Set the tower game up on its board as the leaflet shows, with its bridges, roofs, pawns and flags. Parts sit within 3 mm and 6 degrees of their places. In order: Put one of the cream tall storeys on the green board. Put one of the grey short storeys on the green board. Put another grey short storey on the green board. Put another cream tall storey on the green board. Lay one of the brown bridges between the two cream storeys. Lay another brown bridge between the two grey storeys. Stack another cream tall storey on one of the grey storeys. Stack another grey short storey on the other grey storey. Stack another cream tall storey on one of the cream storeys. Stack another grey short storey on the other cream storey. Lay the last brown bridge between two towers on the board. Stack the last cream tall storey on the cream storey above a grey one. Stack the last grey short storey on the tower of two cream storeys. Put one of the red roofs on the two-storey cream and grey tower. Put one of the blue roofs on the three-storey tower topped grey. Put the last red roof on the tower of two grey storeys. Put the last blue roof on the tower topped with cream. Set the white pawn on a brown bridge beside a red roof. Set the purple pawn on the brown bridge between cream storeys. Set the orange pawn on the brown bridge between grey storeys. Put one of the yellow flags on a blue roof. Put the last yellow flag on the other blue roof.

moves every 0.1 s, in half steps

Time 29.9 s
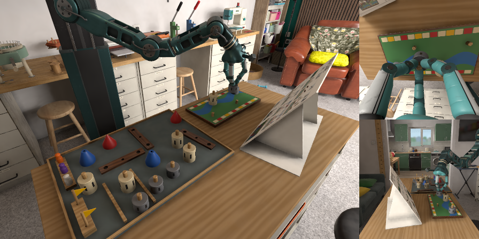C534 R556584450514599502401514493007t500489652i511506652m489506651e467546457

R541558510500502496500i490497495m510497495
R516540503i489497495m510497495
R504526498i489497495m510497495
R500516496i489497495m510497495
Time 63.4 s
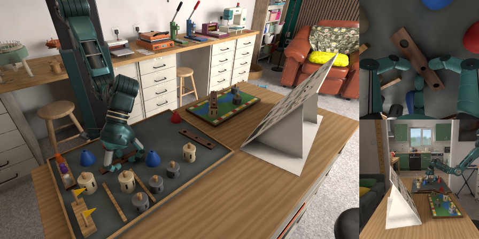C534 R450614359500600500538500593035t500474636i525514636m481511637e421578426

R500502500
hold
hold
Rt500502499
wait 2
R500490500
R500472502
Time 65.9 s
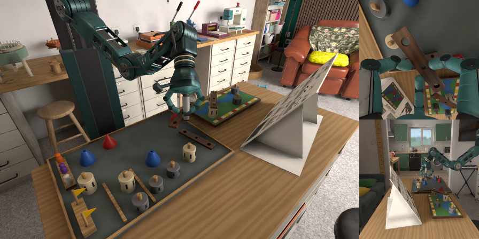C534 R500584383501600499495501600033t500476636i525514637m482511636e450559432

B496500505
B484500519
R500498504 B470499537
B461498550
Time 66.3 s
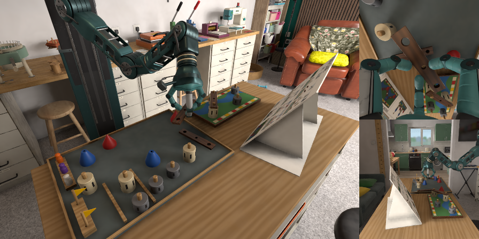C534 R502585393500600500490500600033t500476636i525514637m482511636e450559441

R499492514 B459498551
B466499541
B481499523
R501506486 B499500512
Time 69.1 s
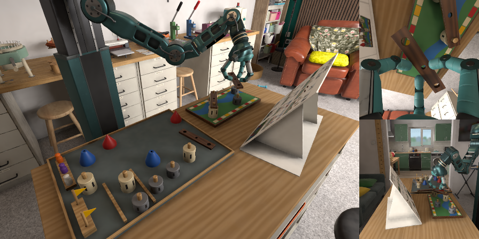C534 R558582452500600500451500587033t500476636i525514637m482511636e491555466

R544548576500528500500
R533566561500524500500t500501499m503499498
R518558533i494497497m503498498
R506536510
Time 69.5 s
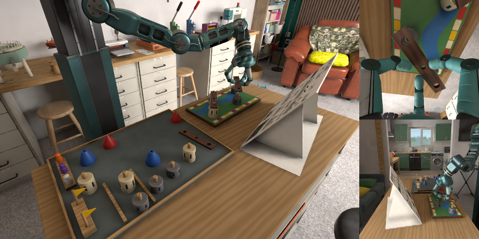C534 R566594464499600500466500594033t500476635i525514637m482510635e495546474

R500520500t500501499
R498512498
hold
Rt500499500i495497498m502499499
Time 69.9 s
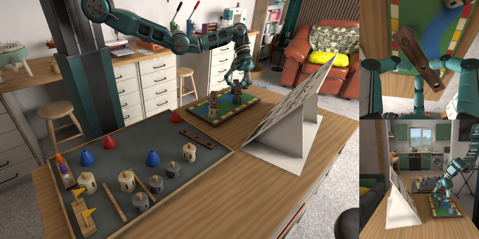C534 R566597464500600500466500594033t500476635i525514637m482510635e494547474

R500500500500502500500
hold
R500498500500500500500
Rt500501500
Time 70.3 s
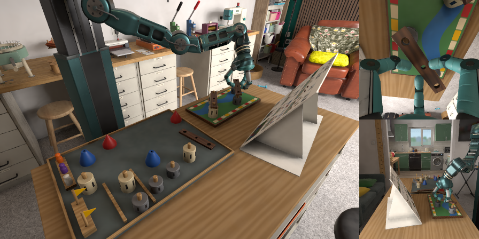C534 R566597464500600500467500594033t500475635i525514637m482511636e495547474

R502500500496500504500
R504502500494500508500
R502504500496500506500
R500506500
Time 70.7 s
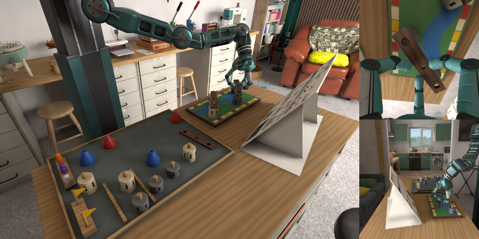C534 R566598464496600497467501594033t500476635i525514637m482511636e497541475

R500510500
R500508500
R500510500
R500510500
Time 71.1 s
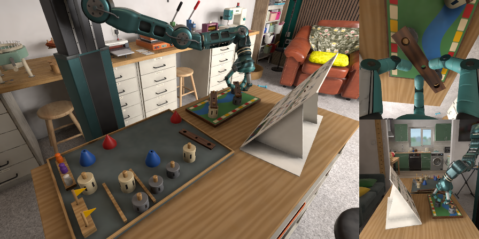C534 R566599464496600497467501594033t500476635i525514637m482510636e497541475

R498510500
R498510500
R500510500
R500510500
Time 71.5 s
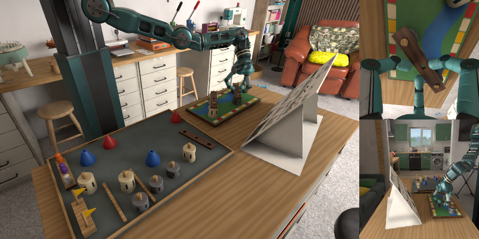C534 R566602464496600497467501594032t500476635i525514637m482510636e497542475

R500508500
R500510500
R500510500
R500512500i495497498
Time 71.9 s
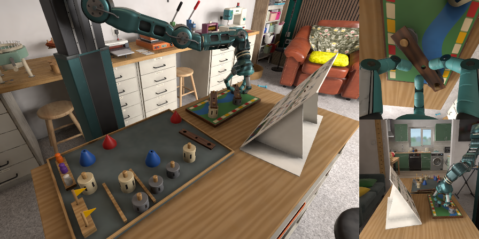C534 R566603464496600497467502594033t500476635i525514636m482510635e497541475

R500498500i495497498
hold
hold
hold
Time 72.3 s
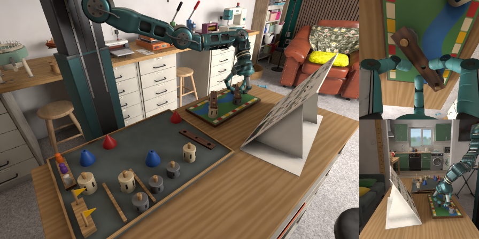C534 R566603464496600497467501594033t500476635i525514637m482510635e497541475

hold
hold
Rm501499499
Rt500497501i498499499m497502500
Rt500493502i502501500m492505501
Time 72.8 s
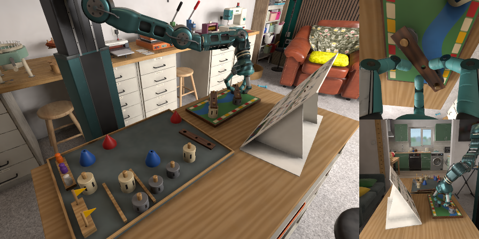C534 R566603464496600497467501594034t500475636i525514637m481511635e497541475

Rt500492501i503502500m490506501
hold
hold
R500496500
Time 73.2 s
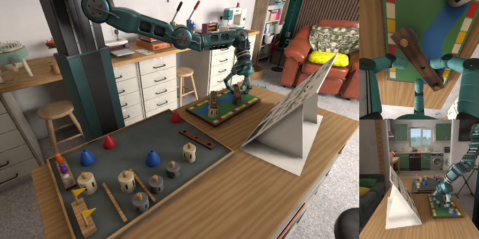C534 R566603464496600497467501594048t500468636i528516637m472516636e497541475

R500488500
R498476500
R498462498
R500460498
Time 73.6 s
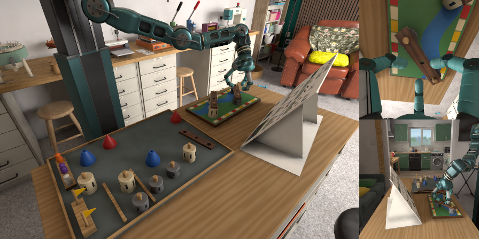C534 R566598464496600497467501594049t500468636i528516637m472516636e496542475

R500470500
R500484500
hold
R500498500
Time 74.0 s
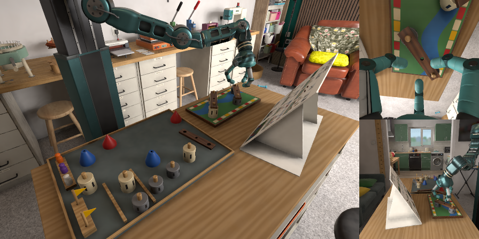C534 R566593464496600497467501594049t500468636i528516637m472516636e497541475

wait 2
Rt500498502i502501502m499501502
Rt500487510i511506510m489506510
Rt500471516i528516516m473516516
Rt500460514i537521514m463521514
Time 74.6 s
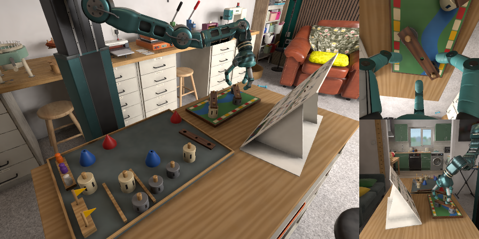C534 R566593464496600497467501594087t500448650i545526650m455526650e497541475

Rt500466507i534519506m467519506
Rt500475500i521512500m479512500
Rt500487499
hold
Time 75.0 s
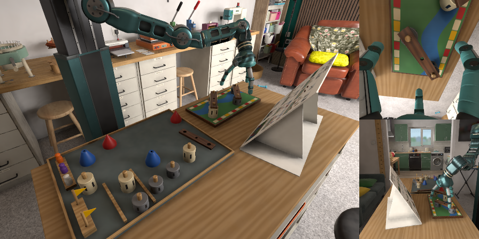C534 R566593464496600497467501594148t500417653i572542653m428542652e497541475

hold
hold
R492492490t500511500i495497500m505497500
R483486479500502500500t500513500i490494500m510494500
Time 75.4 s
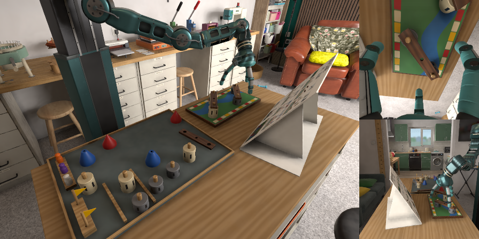C534 R565592463496600497467502594144t500421653i570540653m430540653e496542475

R466484456500504500500i490494500m511494500
R447482434500506500500t500507500i491495500m510494500
R428484415500508500500t500505500i491495500m510494500
R419486404500510500500t500505500i491495500m510494500
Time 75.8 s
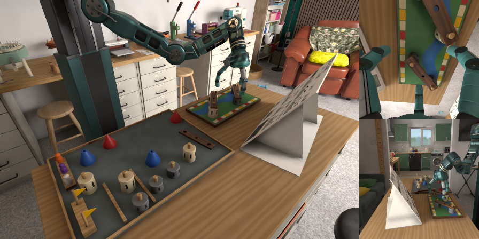C534 R552589448497600497472502596117t500432653i558533653m443533653e490556468

R417490400500510500500t500505499i491495499m510494500
R417492400500508502500t500506500i491495500m510494500
R415492400500508502500t500507500i490494500m510494500
R413492398500510500500t500508500i489494500m510494500
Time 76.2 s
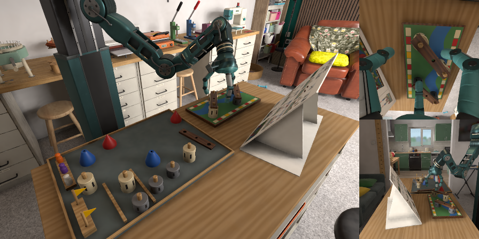C534 R534587427498600498478502598095t500439653i547527653m455526652e481567456

R413494398500510500500t500508500i490494500m510494500
R415494398500510502500t500509500i490494500m510494500
R417494400500508502500t500508500i490494500m510494500
R417496400500508500500t500509500i490494500m509495500
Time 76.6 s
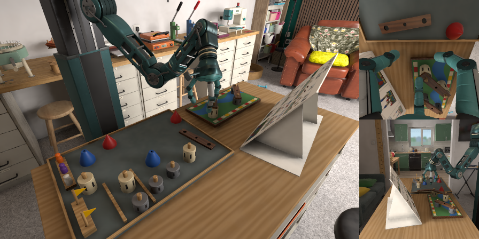C534 R516585405498600499485501599070t500450653i535520653m466519653e472573444

R417498400500510500500t500512500i495497500m505497500
R417500398500510500500t500512500i495497500m503498500
R417500400500510500500t500512500
R417498400500508500500t500502499i494497499m505497499
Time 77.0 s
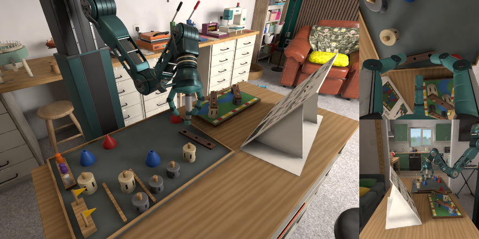C534 R498585383498600500492500600053t500464653i530517653m471517652e463575431

R417498400500508500500t500502500i499499500m501500500
R417500400498510498500t500503499i498499499m502499499
R415502400498510498500t500507499i495497499m505497499
R417504400498510500500t500503500i501501500m499501500
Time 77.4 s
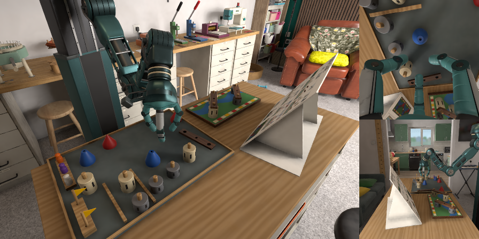C534 R480585361499600500499500600045t500468652i526515652m474515652e453574419

R419506400500510500500
R419508402500508498500
R426510411498508498500
R436514425498508500500
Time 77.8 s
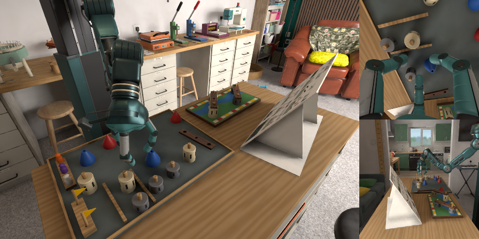C534 R463588341500600500505500600049t500467652i528516652m472516652e444569408

R460514450
R479512473498502500500
R492510490
R498506496
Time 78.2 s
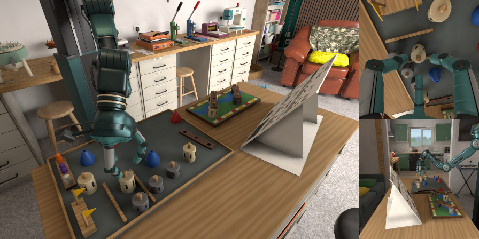C534 R459590336500600500507500600050t500467652i529516652m472516652e440568405

R500502498
hold
R500500500
hold
R500502500
R502516500
